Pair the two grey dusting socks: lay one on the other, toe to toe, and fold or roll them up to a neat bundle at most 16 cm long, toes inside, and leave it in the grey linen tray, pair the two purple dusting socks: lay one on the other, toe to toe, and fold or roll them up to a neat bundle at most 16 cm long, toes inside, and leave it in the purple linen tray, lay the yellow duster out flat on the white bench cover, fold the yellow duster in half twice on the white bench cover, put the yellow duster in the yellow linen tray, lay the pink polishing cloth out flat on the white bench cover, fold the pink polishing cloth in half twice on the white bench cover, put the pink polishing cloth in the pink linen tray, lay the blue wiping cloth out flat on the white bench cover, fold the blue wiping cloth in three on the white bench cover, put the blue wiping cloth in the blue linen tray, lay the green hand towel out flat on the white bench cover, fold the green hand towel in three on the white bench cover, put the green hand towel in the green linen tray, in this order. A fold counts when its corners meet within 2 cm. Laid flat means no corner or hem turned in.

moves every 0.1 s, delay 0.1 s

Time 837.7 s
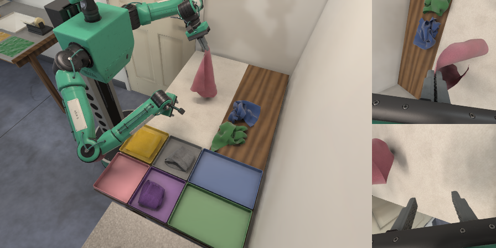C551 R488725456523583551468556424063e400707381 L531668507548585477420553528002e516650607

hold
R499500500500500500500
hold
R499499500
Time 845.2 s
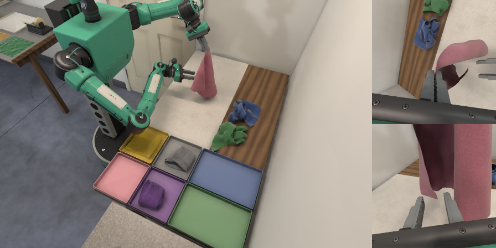C551 R518718516595528513514500401036e444707419 L531668507548585477420553528002e516650607

R517506502500490499500
R516505502500494499500
R515504502
R512502502
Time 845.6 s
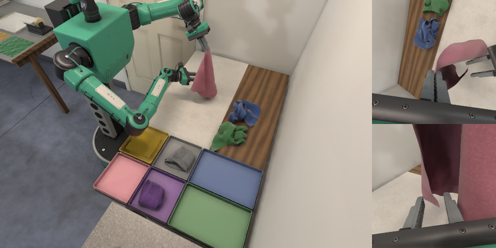C551 R527721517593526528529499404036e444704415 L531668507548585477420553528002e516650607

R508501502
R503500501
R500500501
R499499500
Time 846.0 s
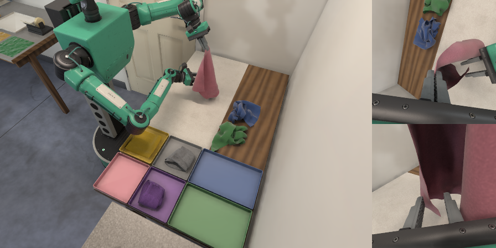C551 R530722518593526528529500404036e445704417 L531668507548585477420553528002e516650607

hold
hold
hold
hold
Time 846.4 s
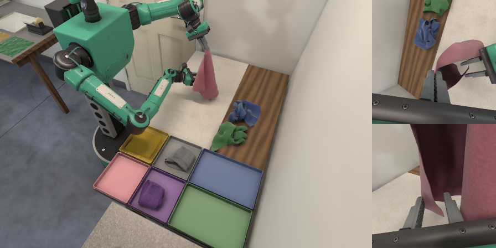C551 R530722518593526528529500404036e445704417 L531668507548585477420553528002e516650607

hold
hold
hold
hold
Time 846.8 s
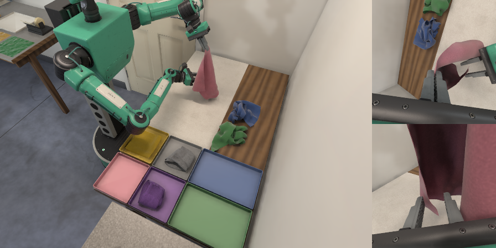C551 R530722518593526528529500404036e445704417 L531668507548585477420553528002e516650607

hold
hold
hold
hold
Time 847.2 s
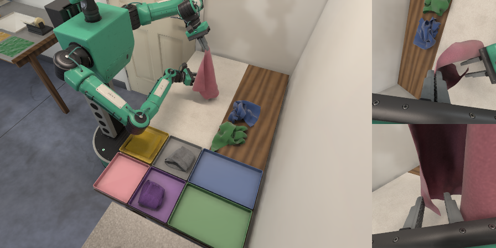C551 R530722518593526528529500404036e445704417 L531668507548585477420553528002e516650607

hold
hold
hold
R499499500501500500491
hold
